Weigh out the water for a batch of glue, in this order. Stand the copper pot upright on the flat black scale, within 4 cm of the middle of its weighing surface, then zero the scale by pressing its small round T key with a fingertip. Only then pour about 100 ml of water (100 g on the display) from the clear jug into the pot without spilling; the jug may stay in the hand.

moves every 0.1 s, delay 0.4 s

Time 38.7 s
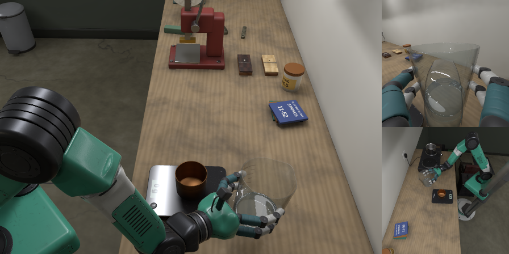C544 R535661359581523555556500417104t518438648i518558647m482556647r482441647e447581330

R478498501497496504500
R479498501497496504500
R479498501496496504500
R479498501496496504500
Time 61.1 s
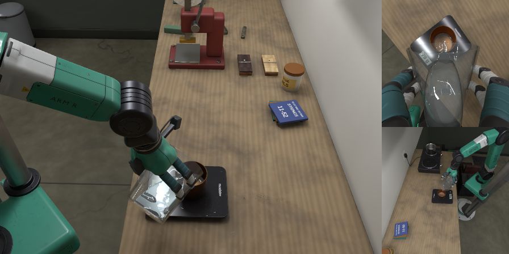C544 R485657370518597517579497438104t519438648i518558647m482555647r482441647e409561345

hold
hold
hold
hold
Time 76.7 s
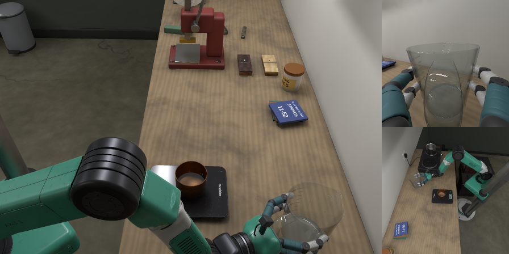C544 R564677354591507541541501409104t519438648i518558647m482555647r482441647e469607332

hold
R499501500
R499501500
R500502500
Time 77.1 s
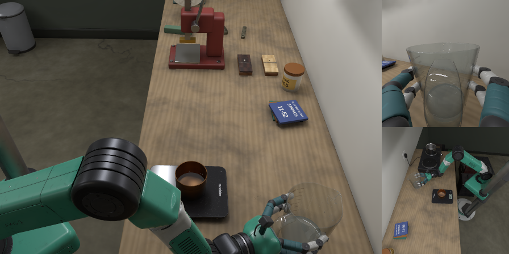C544 R564678354591507541541501409104t519438648i518558647m482555647r482441647e469608332

R500501500
R500502500
hold
R500502500
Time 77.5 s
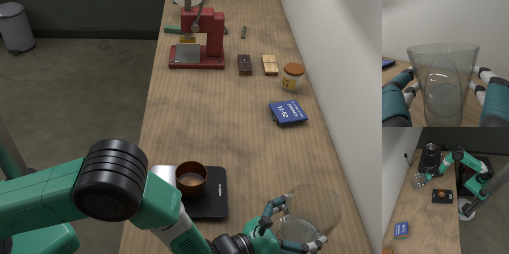C544 R564679354591507541541501409104t519438648i518558647m482555647r482441647e469608332

hold
R500500500
hold
hold
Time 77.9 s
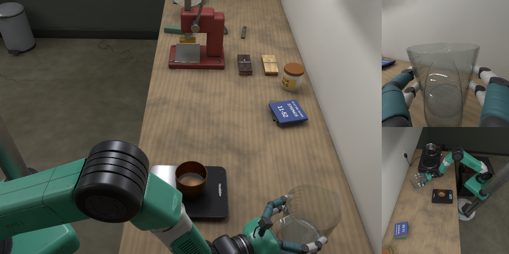C544 R564679354591507541541501409104t519438648i518558647m482555647r482441647e470609332

hold
hold
hold
Rt500526501i500458497m500461496r500542497
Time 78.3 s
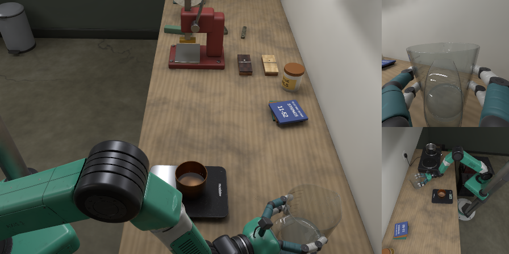C544 R564679354591507541541501409104t519438648i518558647m482555647r482441647e470609332

Rt500511502i500482502m500483501r500518502
Rt500499500i500501500m500501500r500499500
Rt500497500i500503500m500503500r500497500
R500500500t500496500i500504500m500504500r500496500
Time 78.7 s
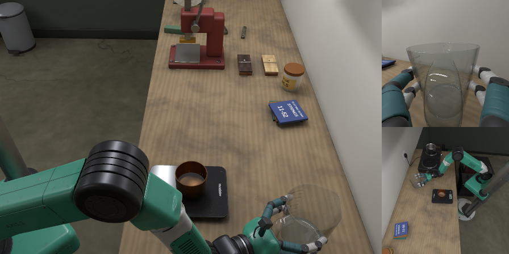C544 R564679354591507541541501409104t519438648i518558647m482555647r482441647e470609332

Rt500488499i500514500m500516500r500487500
Rt500490499m500516500r500487500
Rt500495499r500492500
hold
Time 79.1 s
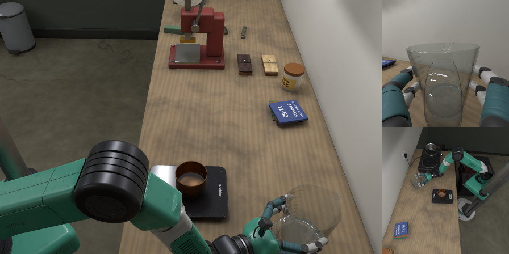C544 R564679354591507541541501409109t519435647i518560647m482558647r482439647e470609332

hold
Rm500499500
hold
hold
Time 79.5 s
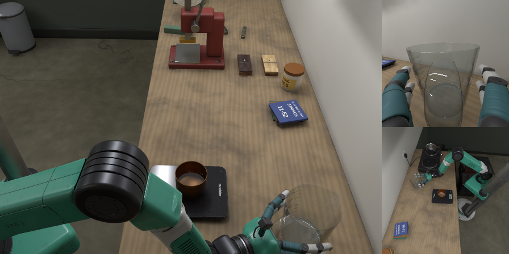C544 R564679354591507541541501409126t519425647i518574647m482574647r482425646e470609332

hold
R497500499500500501500
R494499497
R490498496499500501500
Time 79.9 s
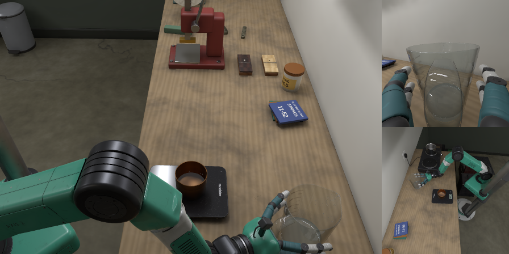C544 R564679354591507541541501409126t519426646i518575647m482574647r482426647e470609332

R487498495499500502500
R484498493499500503500
R482496491498500503500
R480495491498500503500
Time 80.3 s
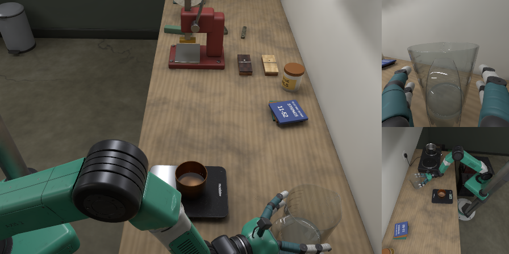C544 R563679354591508541541501409126t519426646i518575647m482574647r482426647e469608331

R479494492498500504500
R479494492499500504500
R480493492499499504500
R481492492498499504500
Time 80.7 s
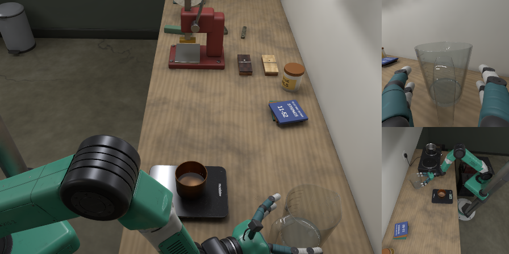C544 R556678351591511540540500409126t519426646i518574647m482574647r482426647e466603329

R482491492498500504500
R484489493498500504500
R487489494498500504500
R489487494498500504500
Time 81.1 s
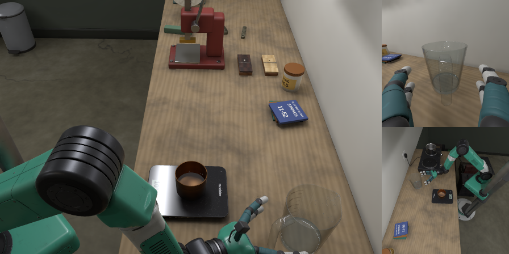C544 R548676347590517540541501409126t519426646i518574647m482574647r482426647e461596327

R489484495498500505500
R490481496498500505500
R491480496498500504500
R493481497498500504500
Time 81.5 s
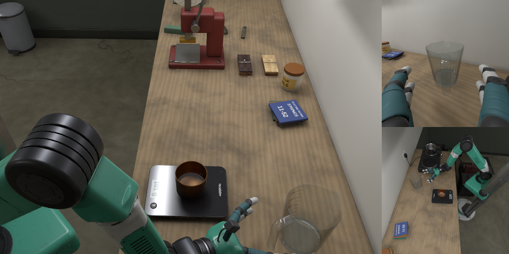C544 R541672344589523540541500409126t519426646i518574647m482574647r482426647e454589325

R494483497499500504500
R496487498499500503500
R498491499
R500495500
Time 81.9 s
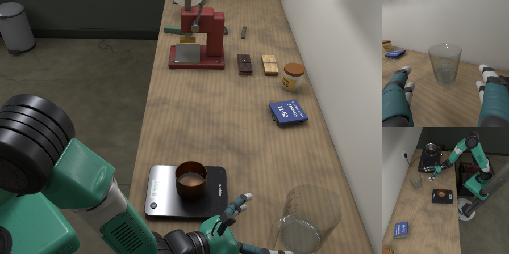C544 R537665342587530539541500409126t519426646i518574647m482574647r482426647e445581326

hold
hold
hold
hold
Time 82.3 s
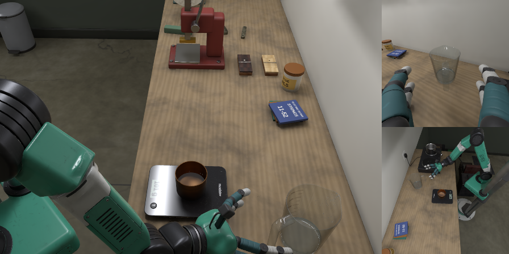C544 R535659342586534538540500409126t519426646i518574647m482574647r482426647e439576327

hold
hold
hold
hold
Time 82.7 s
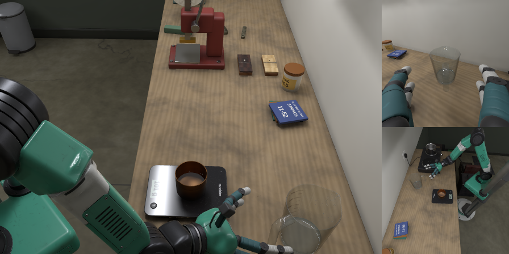C544 R535659342586534538540500409126t519426646i518574647m482574647r482426647e439576327

hold
hold
hold
hold
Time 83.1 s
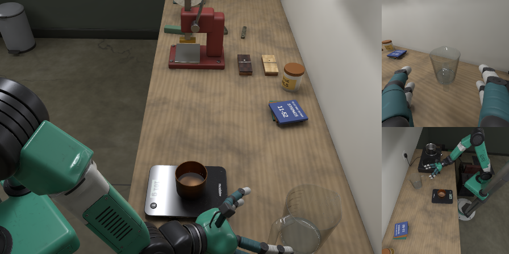C544 R535659342586534538540500409126t519426646i518574647m482574647r482426647e439576327

hold
hold
hold
hold
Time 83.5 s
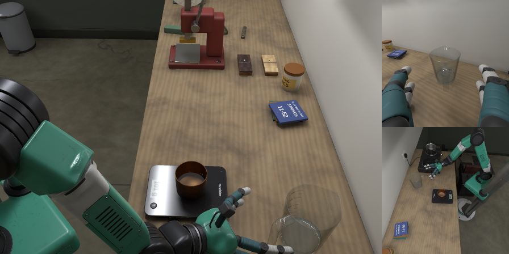C544 R535659342586534538540500409126t519426646i518574647m482574647r482426647e439576327

hold
hold
hold
hold
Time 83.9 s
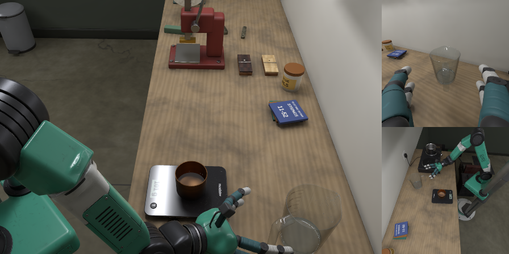C544 R535659342586534538540500409126t519426646i518574647m482574647r482426647e439576327

done
